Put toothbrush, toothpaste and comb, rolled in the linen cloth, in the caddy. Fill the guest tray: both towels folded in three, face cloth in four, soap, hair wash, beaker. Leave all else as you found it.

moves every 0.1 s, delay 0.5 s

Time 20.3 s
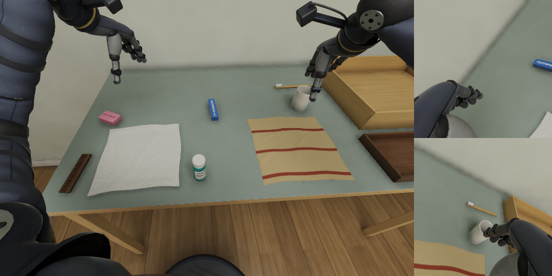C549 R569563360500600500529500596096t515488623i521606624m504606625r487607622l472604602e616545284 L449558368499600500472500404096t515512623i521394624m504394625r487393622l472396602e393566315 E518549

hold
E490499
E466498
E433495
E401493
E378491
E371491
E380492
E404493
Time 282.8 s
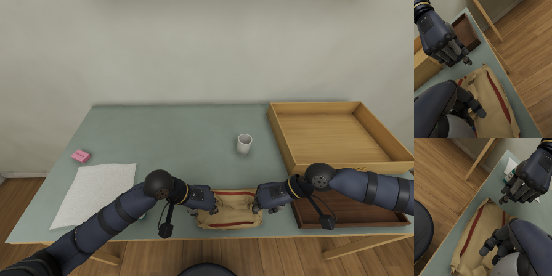C548 R548649308500600500400500494020t515523624i515571625m507543575r490540566l479539560e633570273 L498649304502600501400502492020t515478624i515429625m506456574r490460566l479461560e410621263 E500549

R500512497e496504505 L498512498500505500500
R500511498e498502504 L499512499
R500510499 L500511499
R500510499 L500510499
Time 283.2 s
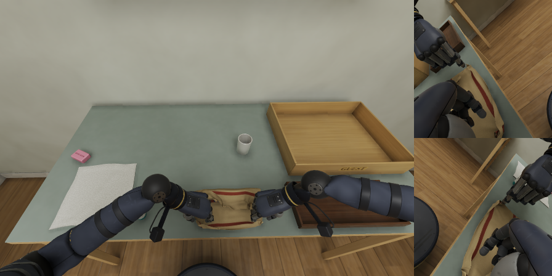C548 R548655304500600500401500487020t515522624i515572625m507543575r490540566l479539560e632573273 L495656301501600500400501507020t515478624i515429625m506456574r490460566l479461560e406620262 E500549

R500509500 L500508499
R501507500 L500506499
R500504500 L500504500
R500503500 L499503500
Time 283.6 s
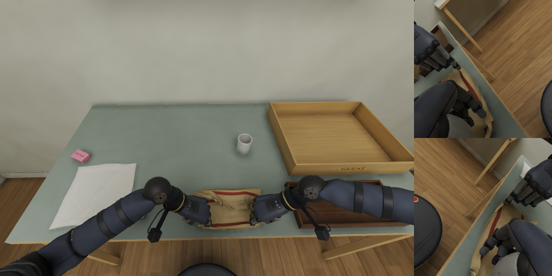C548 R547660303500600500401500486020t515522624i515572625m507543575r490540566l479539560e631574275 L494661300501600500401501511020t515478624i515429625m506456574r490460566l479461560e406620261 E500549

Li500499500
Ri499501501
Rt500499501
Li500500501
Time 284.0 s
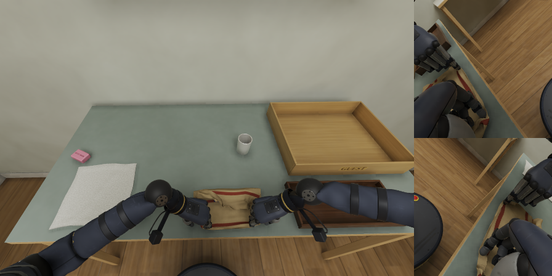C548 R547663303500600500401500486020t515522624i515571625m507543575r490540566l479539560e630576275 L494663300501600500401501511020t515478624i515429625m506456574r490460566l479461560e407620260 E500549

Ri499500500 L500503500t500499500i500502500
Rt501507499i501493499m500500499r500500499l500500499 Lt501495499i501504499r500500499l500500499
Rt501513497i502488497m500500497r500500497l500500498 Lt501488498i501510498m500500497r500500497l500500497
R500503500t502519495i503482495l500500497 Lt502482496i502515496l501500497
R499502500t501517496i502485496m500500497r500500497 L501503500t502482496i502515496m500500497r500500497
Rt500503500i500498500m500500497r500500497l501501497 Lt501486497i501512497m500500497r500500497l501499498
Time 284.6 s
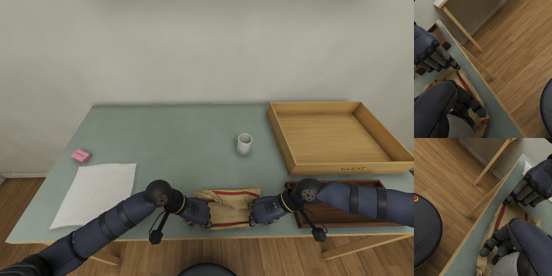C548 R547662303500600500401500486020t515522625i515570625m507543574r490540566l479539560e630576276 L494663300502600501401501511020t515478624i515429625m506456574r490460566l479461560e407620260 E500549

Rt499495502i499506503m500500497r500500497 L501500499t499514504i498489504m500500502r500500502l500500502
Rt499494502m500500497r500500497l501501498 Lt498520505i498485505m500501504r500499503l500501502
Rt499495502i499504502r500500499l500500499 Li498488503m500501504l500501503
R500501500t499495502i498505502m500500502r500500502l500500502 Lt499514502i499493501m500500502r500500502
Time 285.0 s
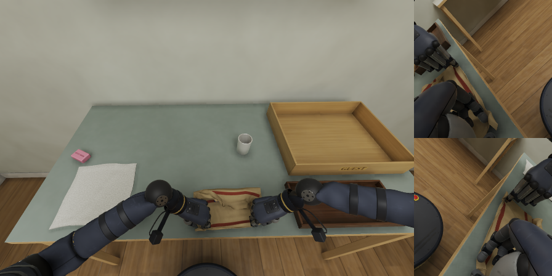C548 R547663303500600500401500486000t517539621i517554621m507543571r490540563l479539557e630576275 L494664300501600500401501511000t516462621i517443622m506456571r490460563l479461557e407620260 E500549

Rt499494502i498507502m500499504r500500504l500499504 Ll500500501
Rt500495501i499506501m500498504 Lt500497500i500503500
R499502501t499496501i499505501m500500503l500499503 L499504501t500488498i501510498m500500498r499500499l500500499
Rt499496501i499505501r500500502l500500502 Lt501481495i502517495m500500497r500500497l501500497
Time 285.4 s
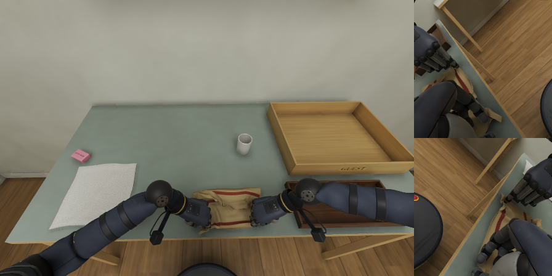C548 R547663303500600500401500486001t516535623i517558624m507543568r490540560l479540554e630576276 L495663300502600501401501511012t515472624i515434626m506457574r490459565l479461558e407620260 E500549

R500503500 Lt502477493i503518494m500500497r500500497
Ri499504501m499501501 L501502500t502486496i502510497m500500497r500500497l501499497
Rt499497500i499504501m499501502r499501501 Lt500500501i500498501m500500497r500500497l501499497
Rt499499500i500503501 Lt500498500i499499501m500500497r500500497
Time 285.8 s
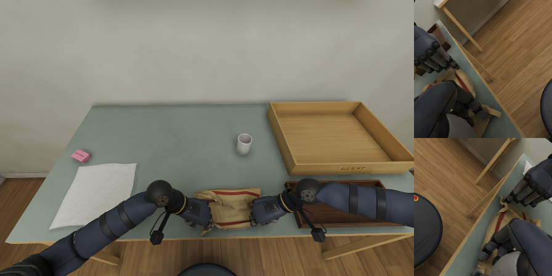C548 R547663303500600500401500486006t516531624i516562625m507542572r491540564l479539558e630576276 L495663300501600501401501511012t515473625i515435625m506457574r490460566l479461559e407620261 E500549

Rt500506499i501496499m500501500 Lt500495499i500503499m500500497r500500497l500500498
R500503500t501514497i502489497m500500497r500500497l500500497 L501501501t500497500i500502500m500500497r500500497l500500498
Rt502520494i503482494l501500497 Lt500500501i500500501m500500497
Ri502486495m500500497 Lt500501501i500498501r499499498l500499499
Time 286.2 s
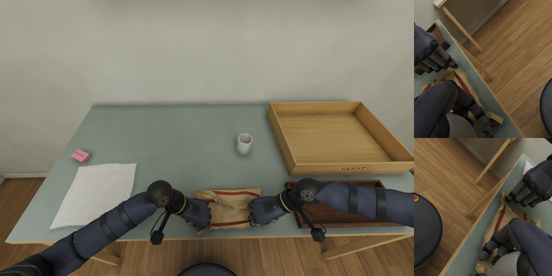C548 R547662303500600500401500486008t516530624i515563625m506543573r490540565l479539559e630576276 L495664300501600500401501511000t516459622i517445622m506457570r490460562l479460555e407621260 E500549

Rt500507498i500494498m500500497r500500497l501501498 Lt500502501m500499499r499498500
Rt500507497m500500497l501500498 Li499498501m500499501l500499501
Rt500507498i501494498m500500497r500500497l500500498 Lt499504501i499498501m500500502r500500503l501501503
R499501501t501511496i502490496m500500497r500500497l500500498 L500502500t499502501i499497501m500501509r500501508l500502507
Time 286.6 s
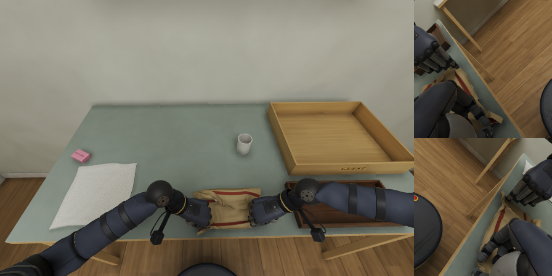C548 R547663303500600500401500486000t516540622i517554623m506544572r490540564l479539557e630576276 L495663300501600500401501511000t516459622i517445623m507457566r491460558l479460553e407621260 E500549

Rt501512496i502489496m500500497l500500498 Lt500496499i500503499m500501506r500501505l500501505
R499501501m500500497r500501497l500501498 L500502501t501490497i502509497m500500501r500499500l500499500
Rm500500497l500501498 Lm500500497r500500497l501499497
R499501500t501511496i501490496 L501502500t501486495i502512495m500500497r500500497
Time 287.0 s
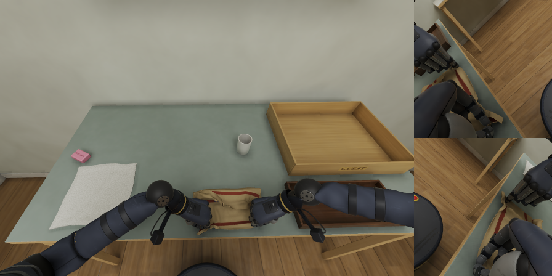C548 R547663303500600500401500486000t516541622i517553623m506544568r490540561l479540555e630576276 L495663300501600500401501511000t516460623i516444624m507456566r490459559l479459553e407621260 E500549

R499501500m500501498r500501499l500501499 L501502500t501485494i502513494m500500497r500500497l501499498
R499501500t501512495i502489495l500501499 Lt501485494m500500497l500500498
R499501500t502513495i502488495r500501499 L501502501t501485494i502514495m500500497r500499497l500500498
Rr500502499 Lm500500497l500500498
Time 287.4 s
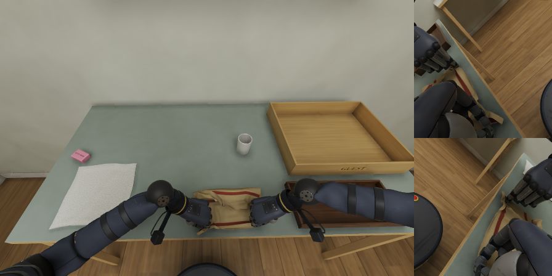C548 R546663303500600500401500486000t516543622i517552623m506544565r490541557l478541552e630576276 L495663300501600500401501511000t516459623i517445624m507457570r490459562l479460556e407621260 E500549

R499501500 Lr500499497l500499498
Lt502484494i503514494m500499498l500499498
Rt502514495i502488495 Lr500499498
hold
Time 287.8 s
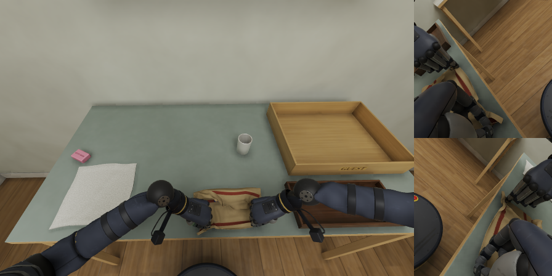C548 R546663303500600500401500486000t515543622i517552623m506545563r490542556l478542551e629576276 L495663300501600500401501511000t516457623i517446624m507457566r490459559l479460554e408621261 E500549

Ri502487494 Lm500499499r499499499
Rt502514494 Lt501483493i501515493
hold
hold
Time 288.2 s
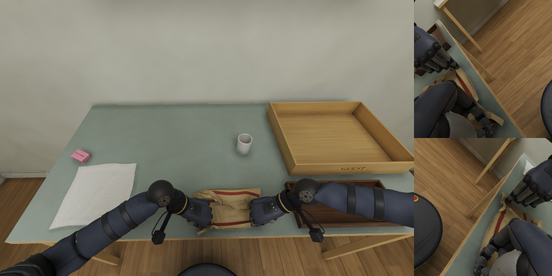C548 R546663303500600500401500486000t515542622i517552623m506545563r490543556l478542551e629576276 L496663300502600500401502511000t516458623i518445624m507456564r490458556l478459551e408621261 E500549

hold
hold
Rt502514494 Lt502484493
hold
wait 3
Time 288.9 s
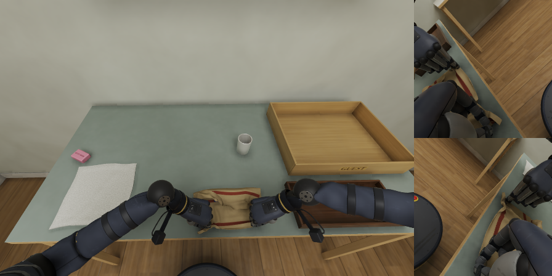C548 R546663303500600500401500486000t515543623i517552623m506545563r490543556l478542551e629576276 L496663300502600500401502511000t515457623i516445624m507455563r490457556l478459551e408621261 E500549

hold
R500500501 L499501501
R500497501 L498498501
R501494501 L498494501
R501491501r499500500 L498491501
R501490501 L499490501
R501489502t501499502i500501502m500499512r500497510l501497509 L499490502
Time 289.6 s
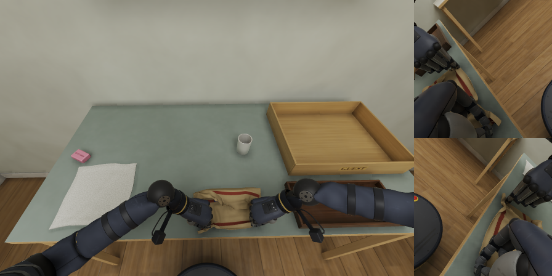C548 R546663303500600500401500486000t515543622i517552623m506545563r490543556l478542551e629576276 L496663300502600500401502511000t516457623i516445624m507455563r490457556l478459551e408621261 E500549

R501490503 L499490503
R501491504t501501501i500500501 L499491504
R501494503t500504500i500496500m500500502 L499493504
R501496503t501506498i501494498 L500495503
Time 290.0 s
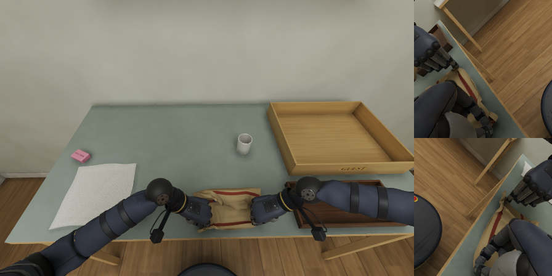C548 R546659303500600500401500486000t515543622i517552623m506545563r490543556l478542551e630575275 L495660300501600500401501511000t515457623i516445624m507455563r490457556l478459551e407620261 E500549

Rt502514495i503486495m500500497r500500498l500501498
Rt502518493i503482492m500500497r500500497l501500497
Rt500502500i499500500m500500497r500500497l501500497
Rl500500499
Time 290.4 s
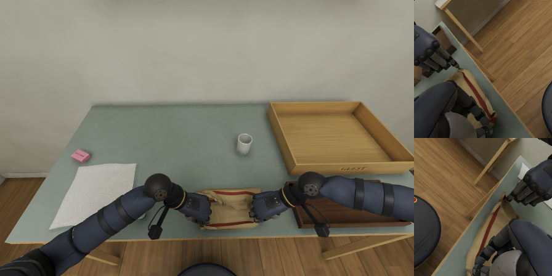C548 R547656304500600500401500486000t515541624i516554626m506544574r490540565l479539560e631573275 L495656301501600500401501511000t515457623i516445624m507455563r490457556l478459551e407620263 E500549

Rm500500501r500500501l500500501
Rt503518493i502484493m500500499r500501500l500501500
Rt503518493i503482493m500500497r500501498l500501498
Rt503519492i501481492r500500497l501501498
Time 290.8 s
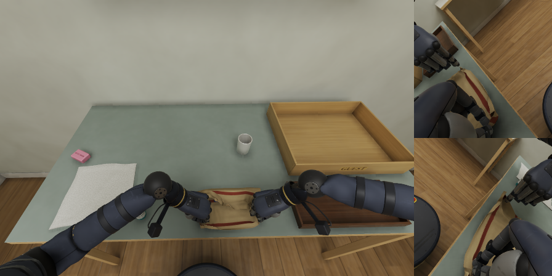C548 R547655305500600500401500486000t514541625i521549625m506544571r490540563l479539557e631573275 L495656302501600500401501511000t515457623i516445624m507455563r490457556l478459551e407620264 E500549

Rt503519492i497482491m500500497r500500498l500500498
R498500499t504515494i499484493m500500499
R495501498t506508498i500493497m500500503r500500502l500500502 L501501500
R493502496t505493501i498505500m500500506r500501504l500500502 L501502500
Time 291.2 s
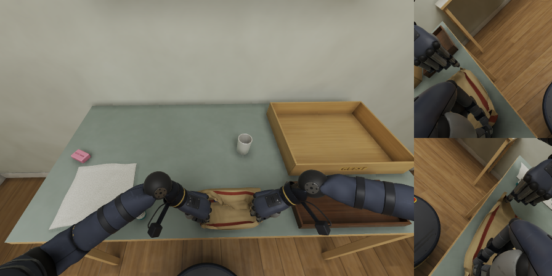C548 R547655305500600500401500486000t514544624i523550625m506544570r490541562l479540557e631573275 L495656302501600500401501511000t515457623i516445624m507455563r490457556l478459551e407620264 E500549

R490503495500499500500t505489501i497511501m500500506r500500504 L502503499
R488504495i498508500l500500502 L502504499
R488505495500499499500t502489500i498511500r500500502 L502504499
R490506496t501494500i499506500r500499501 L502504499
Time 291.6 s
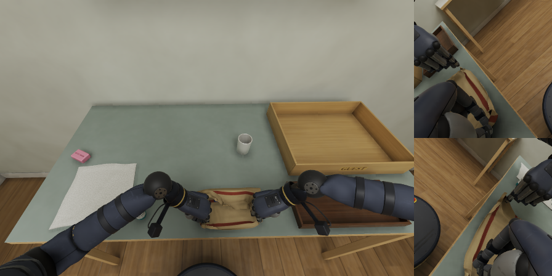C548 R546655305500600500401500486000t510545623i519550625m506544568r490541561l478540555e631573275 L495656302501600500401501511000t515457623i516445624m507455563r490457556l478459551e407620264 E500549

R492507498t500488500i499512500l500500501 L502504499
R495506499t500490500i499510500 L502504499
R496505500 L503503499
R498505500l501499501 L502502499
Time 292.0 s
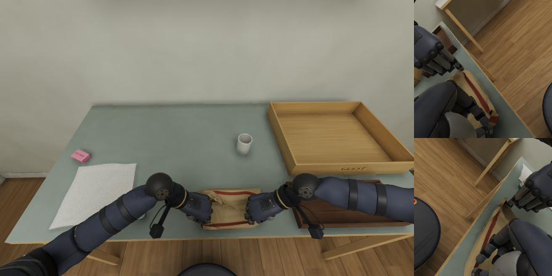C548 R541657302501600500401501485003t515534624i516560625m506544574r490541565l478540558e629576278 L496657302501600500401501511000t515457623i516445624m507455563r490457556l478459551e408620263 E500549

R499504500 L501502499
R499503500
hold
hold
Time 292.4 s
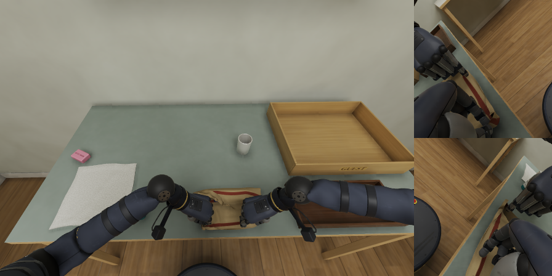C548 R539660302501600500401501484021t515522624i515572625m506544574r490540566l478540559e627578280 L497659301501600500401501511000t515457623i516445624m507455563r490457556l478459551e409621263 E500549

hold
hold
hold
hold
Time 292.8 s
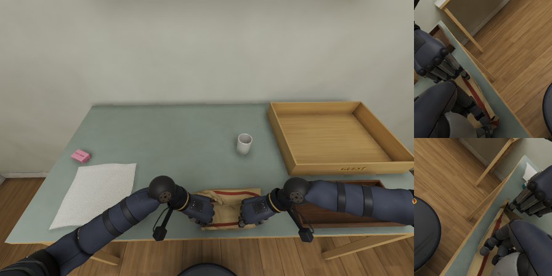C548 R538661302501600500401501484022t515521624i515573625m506544574r490540566l479539560e626579280 L497659301501600500401501511000t515457623i516445624m507455563r490457556l478459551e409621262 E500549

R500501500
R501503500
R501504500
R500504500
R500504500
R501504500
R501504501
R501504501500500499500i500502500
hold
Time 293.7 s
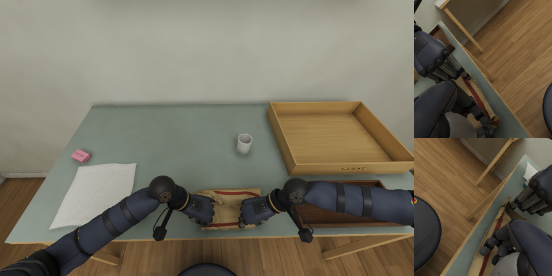C548 R539662302501600500401501484022t515521624i515572625m506544574r490540566l479539560e626580280 L497659301501600500401501511000t515457623i516445624m507455563r490457556l478459551e409621262 E500549

hold
Ri500502501
R501504500i500503501
Rt500502500i500500501
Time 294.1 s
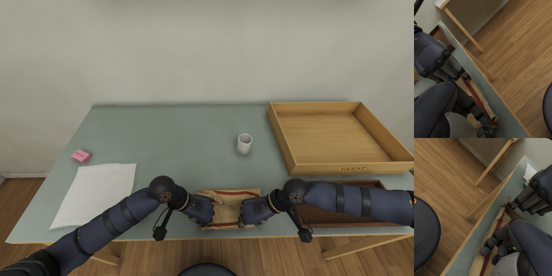C548 R538663302501600500401501484022t515521624i515571625m506544574r490540566l479539560e626580280 L497659301501600500401501511000t515457623i516445624m507455563r490457556l478459551e409621263 E500549

Rt500508499i500495499m500500499l500500499
Rt501515497i501488497m500500497r500500497l500500497
Rt501518496i502484496
Rt501510498i501490498m500500497r500500497l501500497
Rt500502500i500499500m500500497r500500497l501501497
Rt499496502i499503502m500500497
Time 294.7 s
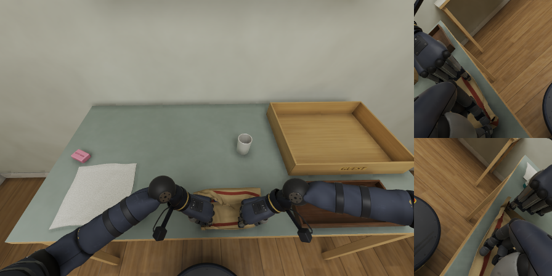C548 R538662302501600500401501484019t515523624i515571625m506544574r490540566l479539560e626580280 L497659301501600500401501511000t515457623i516445624m507455563r490457556l478459551e409621263 E500549

R500502500i499504502l500500499
Rt499492502i499506502m500500502r500500502l500500502
Rt499489502i498510502l500499504
Rt500488502i499511502
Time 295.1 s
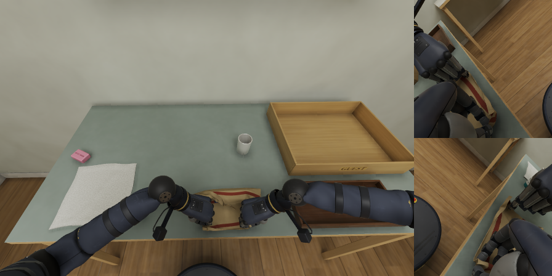C548 R538663302501600500401501484000t516538621i517557622m507544570r491540562l479539556e626580280 L497659301501600500401501511000t515457623i516445624m507455563r490457556l478459551e409621262 E500549

Rt500489502i499510502m500500502r500500502
Rt500491502i499509503m500500502l500500502
Rt500498501i499506502m500500503r499501503
Rt500506499i500499500m500500501r499501501l500501500
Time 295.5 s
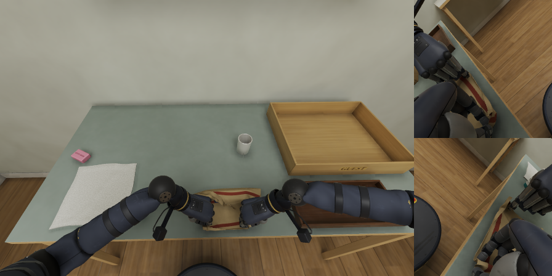C548 R538663302501600500401501484004t515533623i516560623m507544570r491540562l479539557e626580280 L497659301501600500401501511000t515457623i516444624m507455563r490457556l478459551e409621263 E500549

Rt501513498i501494499m500500498r500501498l500500497
R501504499m500500497r500500497l501500497
Rt501512497i501490497m500500497r500500497l501500497
R501504500t501511497i501490497m500500497r500500497l501501497
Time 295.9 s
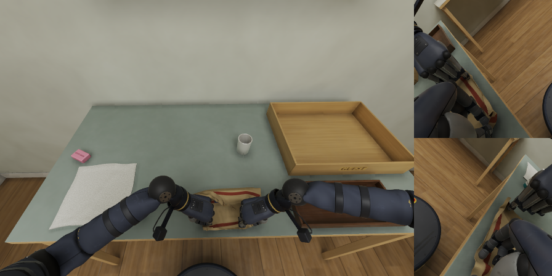C548 R538663302501600500401501484016t515524624i516566625m507544573r490540565l479539560e626580280 L497659301501600500401501511000t515457623i516445624m507455563r490457556l478459551e409621263 E500549

Rt500505499i500496499m500500497 L501500500
Rt500499501i500502501m500500497r500500497l500500498
Rt499497501i499503501m500500497l500500498
Ri499504502r500501498l500501498
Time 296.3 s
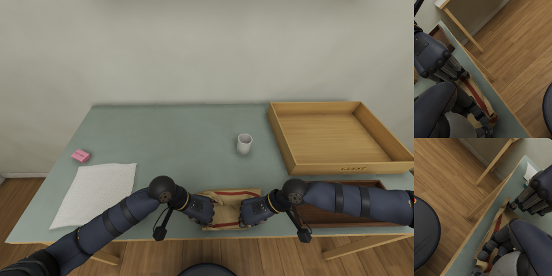C548 R538663302501600500401501484000t516537622i517559623m507544570r490540563l479539557e626580280 L497659301501600500401501511000t515457623i516445624m507455563r490457556l478459551e409621263 E500549

Rt499496502i499505502m500501499l500501499
Rt500500501i500501501m499500501r499501500l500500501
Rt501507498i501495499m499500500l500500501
Rt501512496i502489497m500500499r500501499l500501499
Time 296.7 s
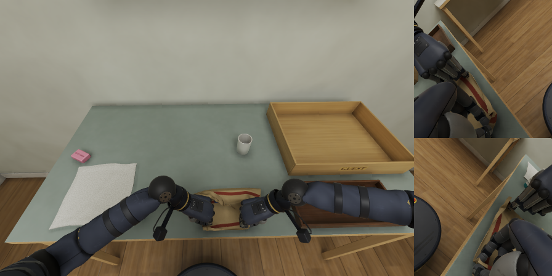C548 R538663302501600500401501484000t516541622i517557622m507544567r490540559l479540554e626580280 L497660301501600500401501511000t515457623i517445624m507455563r490457556l478459551e409621263 E500549

Rt501512495i502489496m500501498r500501498
R501503500t501513495i502488495m500501498l500501498
R501503500r500501498
Rt501514495m500500499
hold
